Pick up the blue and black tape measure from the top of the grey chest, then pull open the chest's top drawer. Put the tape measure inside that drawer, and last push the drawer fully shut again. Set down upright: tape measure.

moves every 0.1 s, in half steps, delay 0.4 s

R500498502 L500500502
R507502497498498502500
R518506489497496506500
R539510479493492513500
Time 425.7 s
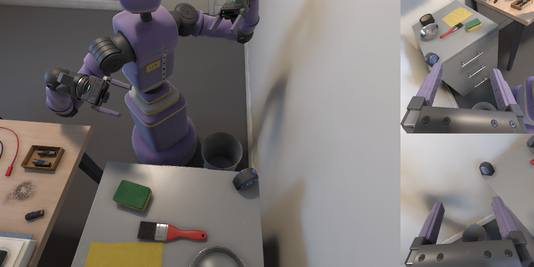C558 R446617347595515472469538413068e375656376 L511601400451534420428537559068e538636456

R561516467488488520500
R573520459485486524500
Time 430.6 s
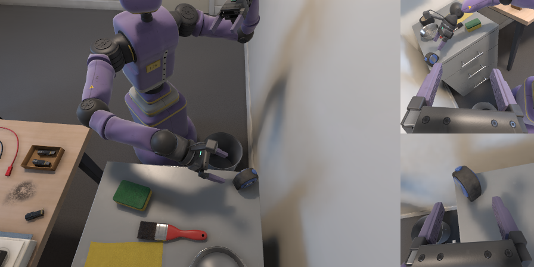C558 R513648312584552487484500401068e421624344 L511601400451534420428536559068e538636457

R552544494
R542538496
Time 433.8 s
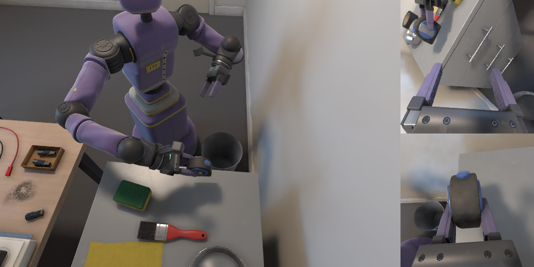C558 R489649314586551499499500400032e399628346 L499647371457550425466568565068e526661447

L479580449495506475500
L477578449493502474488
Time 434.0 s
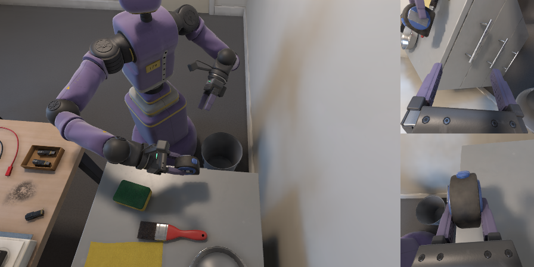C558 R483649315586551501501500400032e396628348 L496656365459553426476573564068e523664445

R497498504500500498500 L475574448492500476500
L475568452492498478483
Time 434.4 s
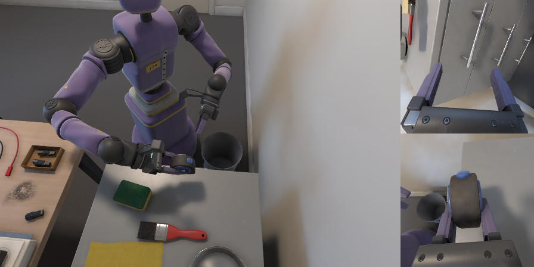C558 R482649315586551502502500400032e395628348 L492672354464557426492578563068e518668440

R501496504 L496512491
hold
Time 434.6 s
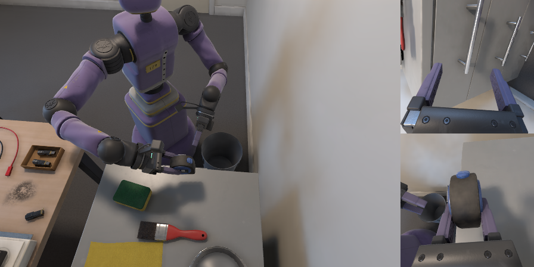C558 R481649315586551502502500400032e395628348 L488683346470557424501580560061e511671435

hold
L500498502
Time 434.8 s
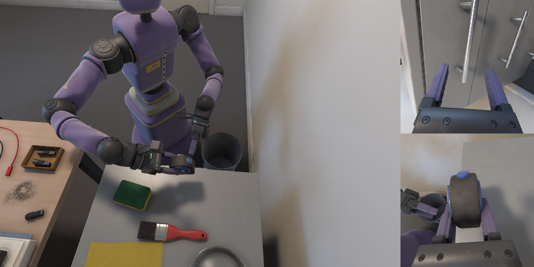C558 R481649315586551502502500400032e395628348 L486688343474557422505581558051e509672434

hold
hold
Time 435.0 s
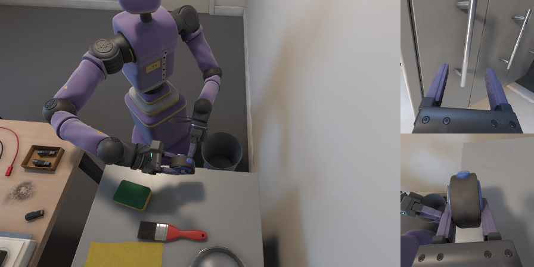C558 R481649315586551502502500400032e395628348 L486689342475557422505581558051e509672434

hold
R502496502
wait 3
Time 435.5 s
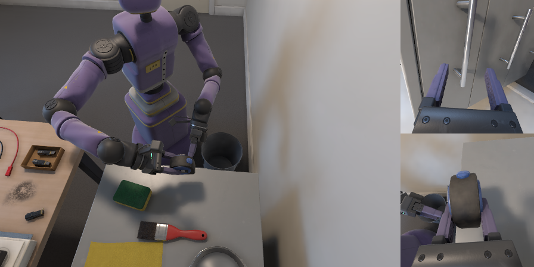C558 R481649315586551502502500400032e395628348 L486689342475557422505581558051e508672434

L497504495498500498495
L492512486498500498484
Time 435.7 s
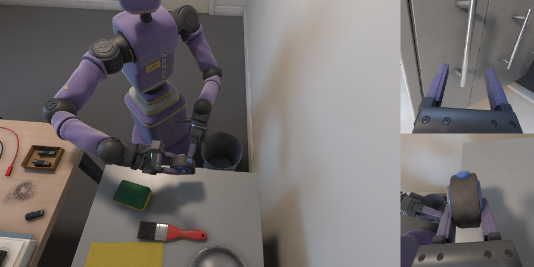C558 R482649315586551502502500400032e395628348 L486689342475557422505581558051e508672434

L489518473500500500500
L487524465
L488522467
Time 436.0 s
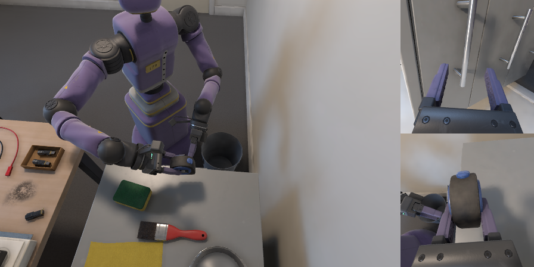C558 R482649315586551502502500400032e395628348 L486689342475557422505581558051e508672434

L490518476
L493514482
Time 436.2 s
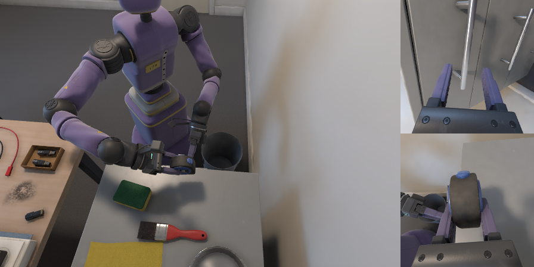C558 R482649315586551502502500400032e395628348 L485690340476557422506582557036e507672432

L494510487500498500503
hold
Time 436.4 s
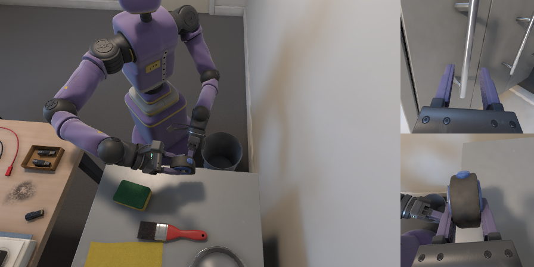C558 R482649315586551502502500400032e395628348 L484693335475557422506582558035e505671428

hold
L499496504498500500496
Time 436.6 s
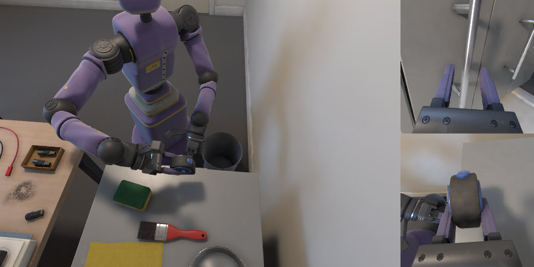C558 R482649315586551502502500400032e395628348 L483696332475557422506582558035e503670425

L500498502500500500462
hold
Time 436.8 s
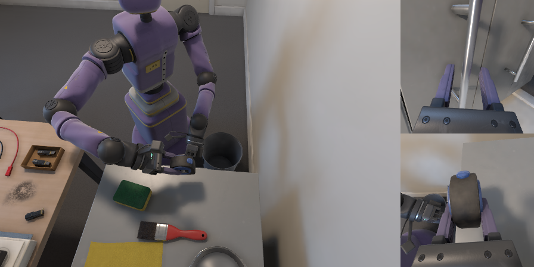C558 R482649315586551502502500400032e395628348 L482698330476557422505581558036e502670423

hold
hold
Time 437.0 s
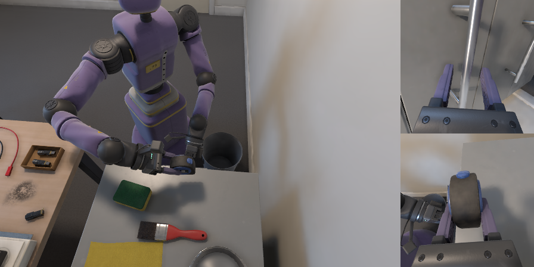C558 R482649315586551502502500400032e395628348 L482697330476557421505582558038e502670424

hold
hold
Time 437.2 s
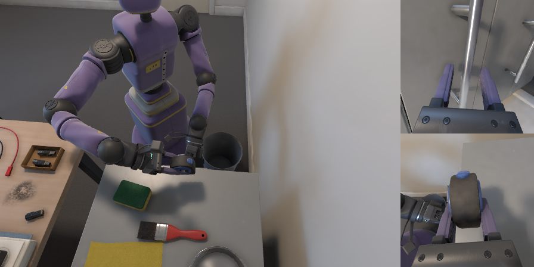C558 R482649315586551502502500400032e395628348 L482698330476557422505581558022e501670423

hold
hold
